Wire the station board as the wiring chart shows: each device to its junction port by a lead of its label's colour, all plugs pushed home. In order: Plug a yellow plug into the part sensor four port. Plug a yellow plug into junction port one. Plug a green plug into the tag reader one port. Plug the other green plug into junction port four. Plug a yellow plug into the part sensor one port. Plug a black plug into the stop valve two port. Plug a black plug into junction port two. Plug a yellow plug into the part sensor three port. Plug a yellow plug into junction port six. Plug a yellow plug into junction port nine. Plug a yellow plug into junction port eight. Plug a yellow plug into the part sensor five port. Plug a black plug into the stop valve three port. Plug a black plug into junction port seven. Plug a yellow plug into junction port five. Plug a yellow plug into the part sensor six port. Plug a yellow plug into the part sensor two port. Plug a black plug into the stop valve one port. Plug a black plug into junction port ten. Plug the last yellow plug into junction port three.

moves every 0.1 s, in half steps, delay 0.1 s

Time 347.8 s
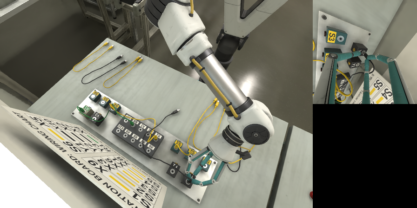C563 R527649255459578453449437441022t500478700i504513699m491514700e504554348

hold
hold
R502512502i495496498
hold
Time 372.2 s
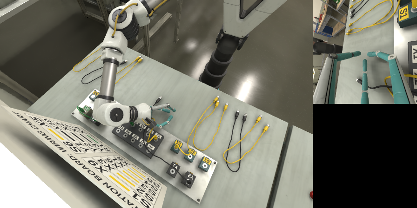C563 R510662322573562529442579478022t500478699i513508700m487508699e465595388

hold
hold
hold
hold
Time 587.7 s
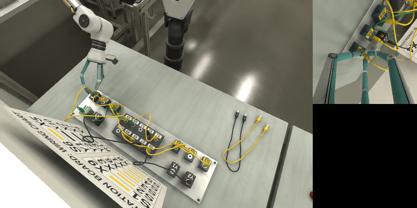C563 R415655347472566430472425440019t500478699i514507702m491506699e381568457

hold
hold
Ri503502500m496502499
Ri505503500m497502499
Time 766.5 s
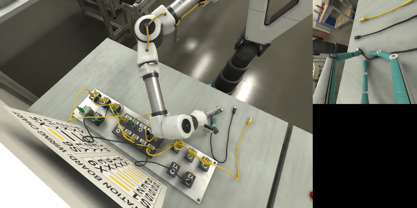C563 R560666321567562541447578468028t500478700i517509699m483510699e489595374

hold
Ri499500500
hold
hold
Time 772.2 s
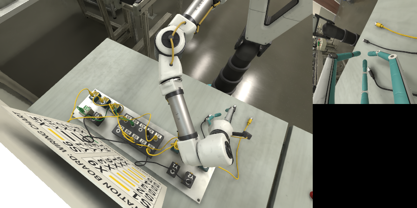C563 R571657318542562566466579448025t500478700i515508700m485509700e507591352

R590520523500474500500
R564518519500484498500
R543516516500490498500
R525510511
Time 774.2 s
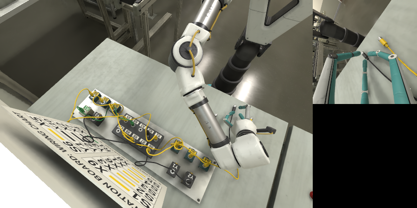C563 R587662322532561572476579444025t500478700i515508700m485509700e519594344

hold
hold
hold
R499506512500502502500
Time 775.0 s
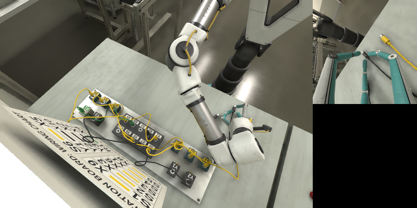C563 R586664325532562572474579444025t500478700i515508700m485509700e517595346

R500514502
R502510500
hold
R504502500
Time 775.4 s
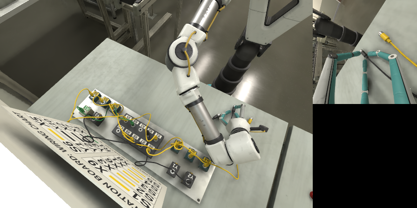C563 R586667326533562572474579444025t500478700i515508700m485508700e516597347

Ri501501500m499501500
Ri501502500m499502499
Ri502503500m499503499
Ri503504501m499504500
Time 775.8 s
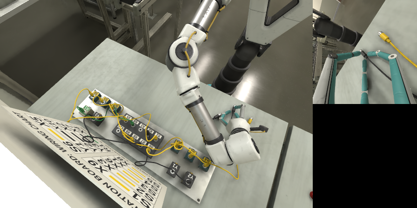C563 R586667326533562572474579444024t500478700i514508699m485508699e517597347

Ri504505501m499505501
Ri504506502m500505502
R502500500
hold
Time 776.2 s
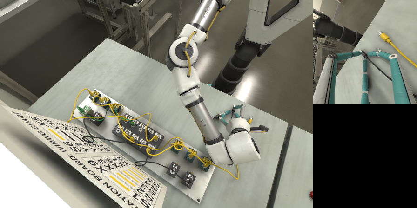C563 R586667326533562572474579444026t500478700i516509699m485509699e517597347

hold
hold
R506500505
R507498509
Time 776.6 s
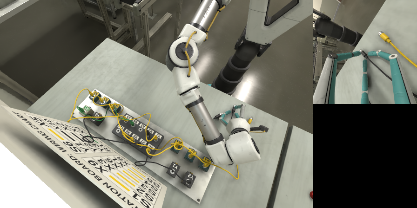C563 R586667326533562572474579444026t500478700i516509699m485509699e517597347

R507502509
R507506509
hold
Ri499499500m499499500
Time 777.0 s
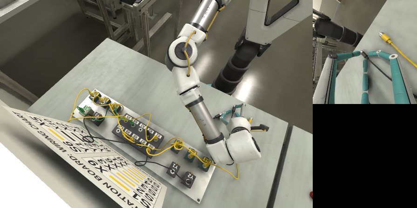C563 R586667326533562572474579444026t500478700i516509699m485510699e516597347

Ri498499500m498498500
Ri498499500
Ri499501501m498501501
Ri500504501m498504501
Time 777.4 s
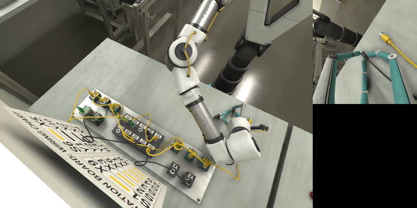C563 R587668327533562572474579444023t500478700i514506699m484506699e516597347

Ri502507502m498506502
hold
hold
Ri502502500m500502500
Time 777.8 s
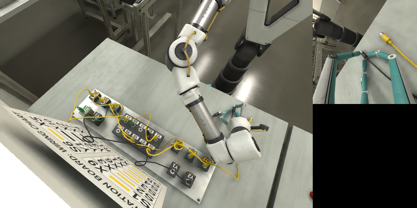C563 R587667327533562572474579444024t500478700i514507700m485508700e516597347

Ri503503500m500503500
Ri503504500m500504500
Ri504506500m500506500
Ri503507501m500508501
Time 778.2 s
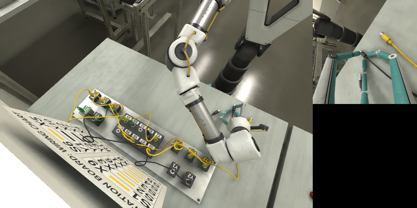C563 R586667327533562572474579444024t500478700i515507699m485507699e516597347

Ri504508502m499508502
hold
hold
hold
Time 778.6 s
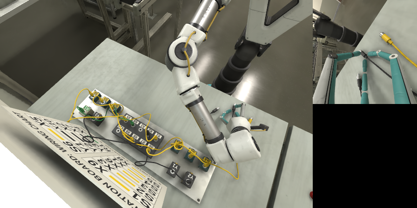C563 R586667327533562572474579444025t500478700i516509699m485508699e516597347

hold
hold
hold
hold
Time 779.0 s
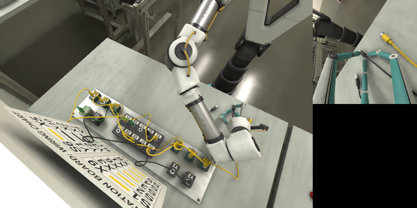C563 R586667327533562572474579444025t500478700i516509699m485508699e516597347

hold
hold
hold
hold
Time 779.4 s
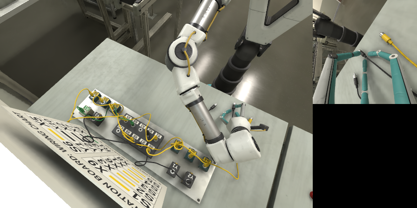C563 R586667327533562572474579444025t500478700i516509699m485508699e516597347

hold
hold
hold
hold
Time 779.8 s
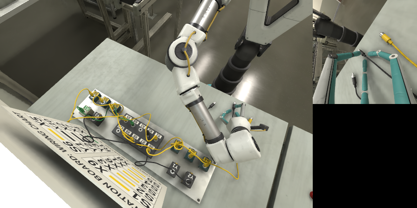C563 R586667327533562572474579444025t500478700i516509699m485508699e516597347

hold
hold
hold
hold
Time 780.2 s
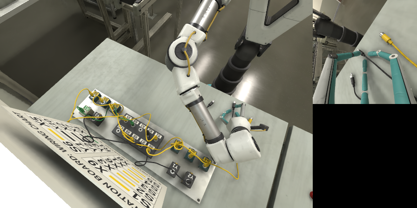C563 R586667327533562572474579444025t500478700i516509699m485508699e516597347

hold
hold
hold
hold
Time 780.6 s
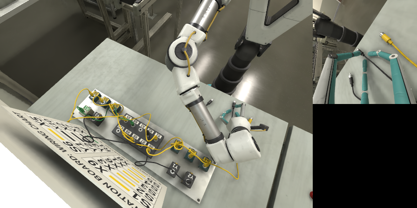C563 R586667327533562572474579444025t500478700i516509699m485508699e516597347

hold
hold
hold
hold
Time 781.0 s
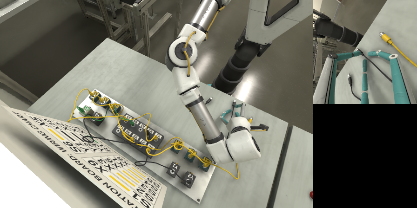C563 R586667327533562572474579444025t500478700i516509699m485508699e516597347

hold
hold
hold
hold
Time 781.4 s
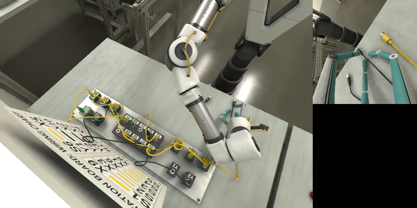C563 R586667327533562572474579444025t500478700i516509699m485508699e516597347

hold
hold
hold
hold
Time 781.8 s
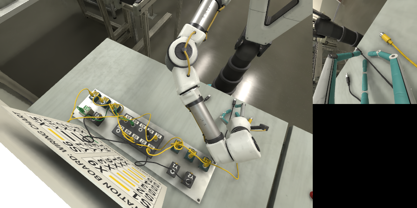C563 R586667327533562572474579444025t500478700i516509699m485508699e516597347

hold
hold
hold
hold
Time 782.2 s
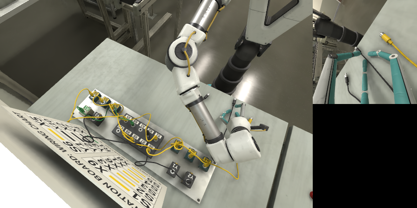C563 R586667327533562572474579444025t500478700i516509699m485508699e516597347

hold
hold
hold
R502508500i500500501m499501500
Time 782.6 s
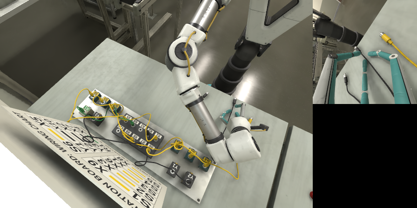C563 R586667327533562572474579444025t500478700i516509699m485508699e516597347

R502510500i499500502
Rm498502501
Ri499504502m498506501
Ri500509502m498510502
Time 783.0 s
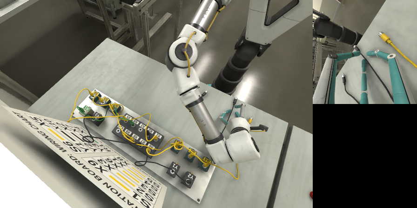C563 R586668327533562572474579444022t500478700i514504699m485505699e517598347

Ri503512502m498512503
R502506504
hold
R502508502i502504500
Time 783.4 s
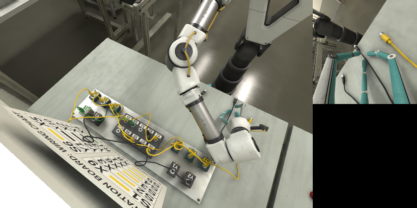C563 R586667327533562572474579444023t500478700i514506700m485507699e517598347

Ri494501500m502501501
Ri489499498
Ri490500499m501502501
Ri498501500m498504501
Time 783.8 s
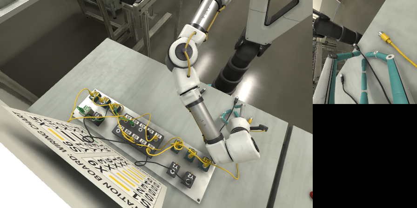C563 R586668327533562572474579444016t500478700i507503698m487503699e517598347

Ri505502502m496506501
Ri506501502m494506502
Rm492506502
hold
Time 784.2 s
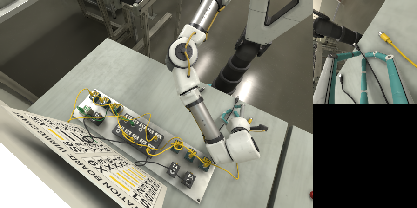C563 R586668327533562572474579444017t500478700i508503699m487503698e517598347

hold
hold
hold
hold
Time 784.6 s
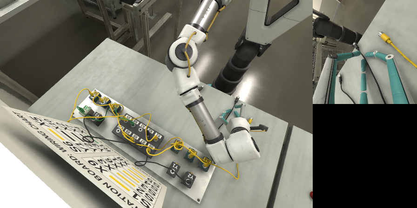C563 R587668327533562572474579444019t500478700i509502699m484503699e517598347

hold
hold
hold
hold
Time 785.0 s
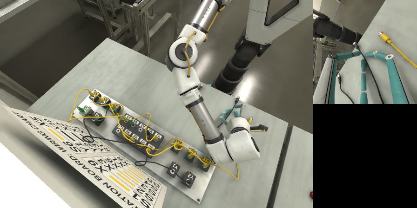C563 R587668327533562572474579444019t500478700i509502699m484503699e517598347

hold
hold
hold
hold
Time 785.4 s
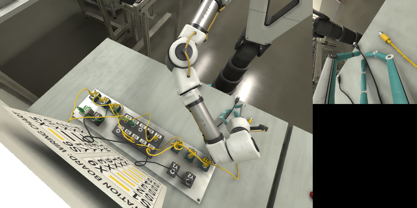C563 R587668327533562572474579444019t500478700i509502699m484503699e517598347

Rt500501500i499502501m501505501
R500498504t500505500i496500501m505503501
R497494506t500505500i495500500
R498494504t500505500i494499500m505502501
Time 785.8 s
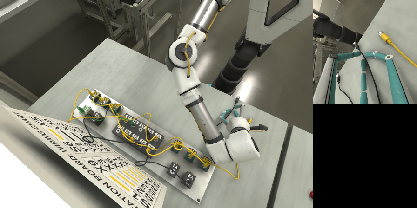C563 R586668327533562572474579444014t500481700i507502700m486503699e516598347

R498494502t500505500i495498500m505501501
R500500500t500505500i496498500m505499500
R500504500t500505500i496498500m506498500
R500504496t500505500m506497500
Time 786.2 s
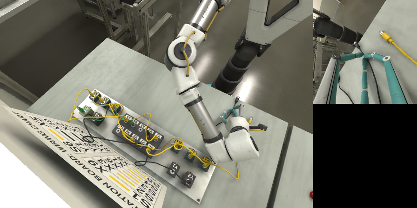C563 R586668327533562572474579444003t500488700i502501700m491504700e516598348

R497504492t500505500m506498499
R490502477t500506500m507498499
R484500464t500507499m508498499
R477498447t500508499
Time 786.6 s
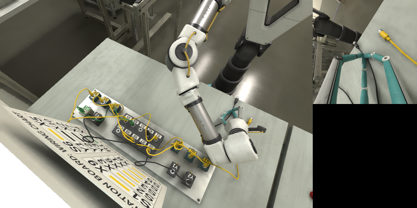C563 R584668325533562572474579444000t500491701i503500701m494501700e517598347

R472498439t500509499
R469500432t500509498m504500498
R468500434t500507497i492497497m508497497
R472500441t500514494i483492492m517492493
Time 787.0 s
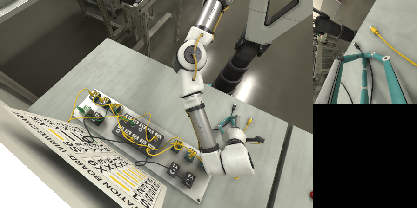C563 R579668315533561572474579444000t500493702i504501701m495502701e523597343

R477498451t500522490i474486486m526486487
R483498466t500527488i468483482m533483483
R490500479m532483482
R497500492i468482482
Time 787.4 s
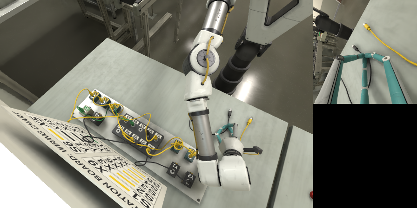C563 R575668307533561572474579444000t500495700i503501701m496502701e532597339

hold
hold
hold
hold
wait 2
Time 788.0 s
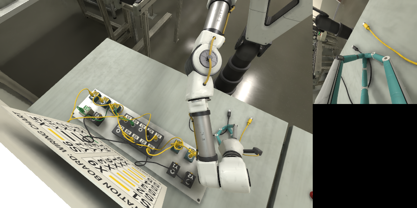C563 R575668306533562572474579444000t500494700i503501701m497501701e533597338

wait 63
R498500496496502502500
R495498489492504503500
R488496479485508507500
R481496470481512510500
R471494465475516513500
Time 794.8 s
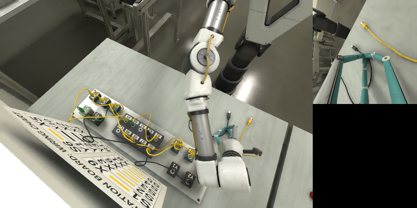C563 R574668304533566568471575441000t500494700i503501701m496501701e531596338

R464494462472520517500
R458494462470520517500e437456522
R457494464472518517500
R461496470476516516500
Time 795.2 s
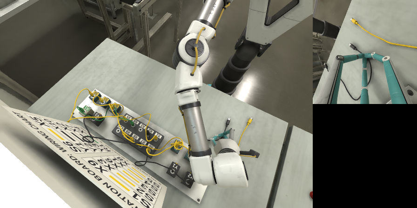C563 R568668296533578553459563434000t500494700i503500701m497501700e522590341

R468498477481512512500
R475498485487510509500
R485500490491506507500
Rm531483483
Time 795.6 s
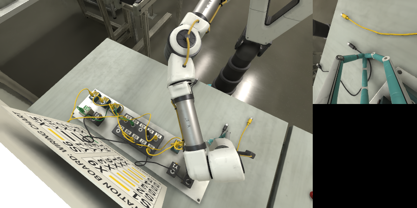C563 R562668292531585543450553431000t500494700i502501701m497501700e515585344

hold
hold
hold
hold
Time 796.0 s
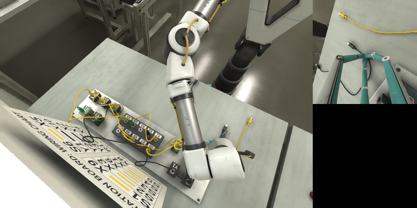C563 R562668291530586542449551431000t500494700i502501701m497501700e514584344

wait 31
R500500502
R499488506t500522490i473485484m526485485
R494472518t500508495i489494492m511494493
R485454545502500498500t500494498i506503497m495503498
R476442574507498495500t500490500i511506499m490506500
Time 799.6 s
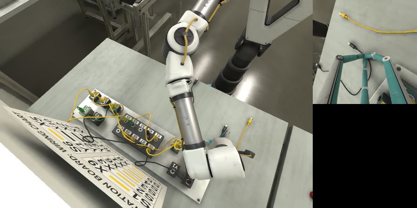C563 R561666292530586541449551431000t500494699i502502700m497502700e513583345

R470446599513498491500m490506501
R465456611515496489500
R466470617517496488500m498501500
R466480621517496488500
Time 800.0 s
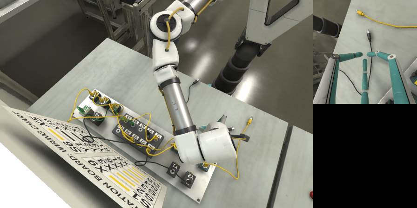C563 R556658306533583546451556433017t500485699i513507699m487508700e500579355

R467488623519496488500e440506574
R468496621519496488500
R470502622519496488500
R472508622517496488500
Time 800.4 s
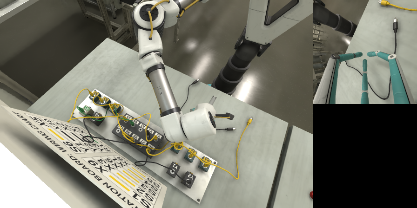C563 R550655327537575554457566438018t500485699i513508699m487508699e489580368

R474516622517496488500
R478522618517494490500
R484526603515496491500
R492526584513496493500e481514548
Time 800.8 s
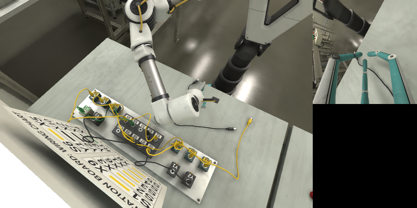C563 R545657348541567562463574444018t500485699i513508699m487508699e481583382

R496522560509498495500
R500518542
R500512524
R501508514
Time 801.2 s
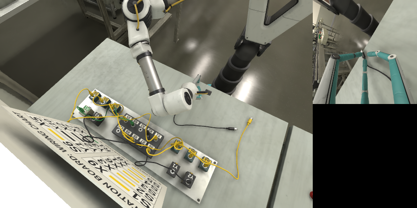C563 R544661361542562566467578447018t500485699i513508699m487508699e479585389

R501504506
hold
hold
hold
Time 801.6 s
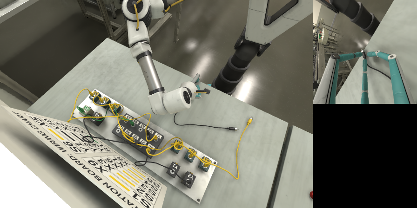C563 R543662362542562567467579448018t500485699i513508699m487508699e478586390

hold
Rt500495500
hold
Rt500495500
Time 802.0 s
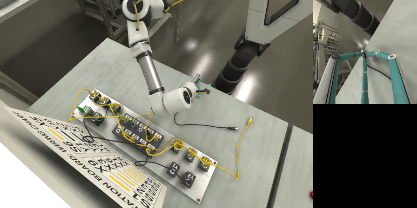C563 R543662362542562567467579448019t500483699i513508699m487508699e478586390

Rt500497500
hold
hold
hold
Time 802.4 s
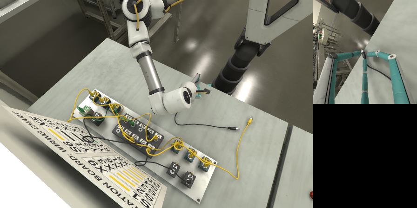C563 R543662362542562567467579448023t500478699i513508699m487508699e478586390

hold
hold
hold
hold
